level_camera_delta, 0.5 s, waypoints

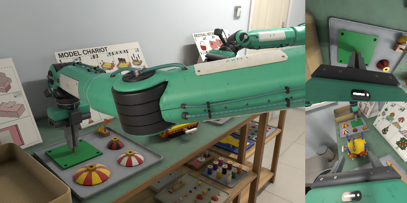R 197 254 1020, -69 54 -49, -58 0 81, 75. L -240 395 743, 0 100 0, 74 0 67, 7. Base. Camera 436, 0 33 94, 100 0 0

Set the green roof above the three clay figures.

R500500500 L540422528500502500493 B500500500
